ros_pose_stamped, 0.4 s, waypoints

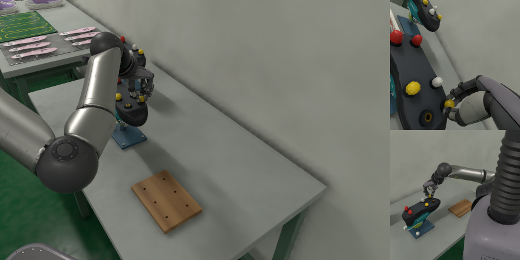R 402 -326 186, 0 -1 -100, 98 -19 0, 9, tips 12 28 104, 20 49 105, 4 49 105, -9 36 47. Base. Camera -194 -743 619, 73 31 -61, 40 -92 2
pose: {position: {x: 0.4024, y: -0.3263, z: 0.1860}, orientation: {x: 0.773, y: 0.635, z: -0.001, w: 0.003}}
gripper: {position: 0.0089}
thumb: {thumb_x: 0.0121, thumb_y: 0.0278, thumb_z: 0.1042}
index: {index_x: 0.0198, index_y: 0.0493, index_z: 0.1049}
middle: {middle_x: 0.0043, middle_y: 0.0494, middle_z: 0.1048}
ring: {ring_x: -0.0087, ring_y: 0.0364, ring_z: 0.0468}
base: {forward: 0.0000, left: 0.0000, turn_left: 0.000}

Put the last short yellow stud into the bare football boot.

pose: {position: {x: 0.4031, y: -0.3277, z: 0.1837}, orientation: {x: 0.946, y: 0.325, z: -0.003, w: 0.000}}
gripper: {position: 0.0000}
thumb: {thumb_x: 0.0128, thumb_y: 0.0426, thumb_z: 0.0993}
index: {index_x: 0.0187, index_y: 0.0435, index_z: 0.1029}
middle: {middle_x: 0.0044, middle_y: 0.0426, middle_z: 0.1019}
ring: {ring_x: -0.0087, ring_y: 0.0365, ring_z: 0.0468}
base: {forward: 0.0000, left: 0.0001, turn_left: 0.000}
